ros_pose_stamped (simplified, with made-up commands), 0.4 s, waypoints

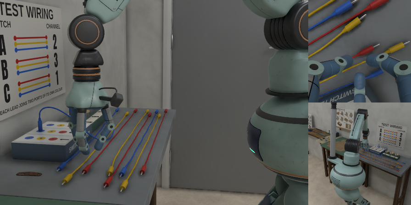R 462 229 56, 0 4 -100, 85 52 2, 24, tips 0 -20 147, 18 10 147, -18 10 146. Base. Camera 224 885 308, 13 -97 -22, -99 -14 0
pose: {position: {x: 0.4624, y: 0.2293, z: 0.0559}, orientation: {x: -0.490, y: -0.871, z: -0.016, w: 0.010}}
gripper: {position: 0.0243}
thumb: {thumb_x: 0.0000, thumb_y: -0.0198, thumb_z: 0.1466}
index: {index_x: 0.0177, index_y: 0.0099, index_z: 0.1466}
middle: {middle_x: -0.0175, middle_y: 0.0103, middle_z: 0.1464}
base: {forward: 0.0000, left: 0.0000, turn_left: 0.000}

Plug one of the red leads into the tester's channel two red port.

pose: {position: {x: 0.4634, y: 0.2292, z: 0.0483}, orientation: {x: -0.489, y: -0.872, z: -0.017, w: 0.010}}
gripper: {position: 0.0242}
thumb: {thumb_x: 0.0000, thumb_y: -0.0197, thumb_z: 0.1466}
index: {index_x: 0.0174, index_y: 0.0096, index_z: 0.1465}
middle: {middle_x: -0.0182, middle_y: 0.0099, middle_z: 0.1462}
base: {forward: 0.0001, left: 0.0001, turn_left: 0.000}
